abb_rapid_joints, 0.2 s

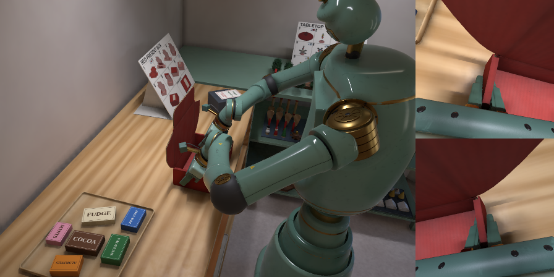R joints 55 30 -75 109 54 -102 -74, 503 -112 831, 53 -2 -85, -3 -100 0, 9. L joints 72 34 -94 109 58 -89 -69, 506 118 830, 52 -1 -85, 0 -100 1, 10. Torso joints 315. Base. Camera 255 945 1597, 17 -81 -56, -97 -25 5
T_ROB_R: MoveAbsJ [55.3,30.5,-74.6,108.7,54.4,-101.9,-73.9], vmax, fine, tool0;
T_ROB_R: g_MoveTo 9.3;
T_ROB_L: MoveAbsJ [71.6,33.7,-93.9,108.6,57.5,-89.0,-68.6], vmax, fine, tool0;
T_ROB_L: g_MoveTo 10.1;
Set_torso [314.7];
Set_base [0.0,0.0,0.0];

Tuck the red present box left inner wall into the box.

T_ROB_R: MoveAbsJ [55.5,30.6,-74.9,109.2,52.7,-101.3,-74.5], vmax, fine, tool0;
T_ROB_R: g_MoveTo 32.2;
T_ROB_L: MoveAbsJ [70.9,33.5,-94.3,108.8,55.2,-89.6,-67.0], vmax, fine, tool0;
T_ROB_L: g_MoveTo 32.1;
Set_torso [313.8];
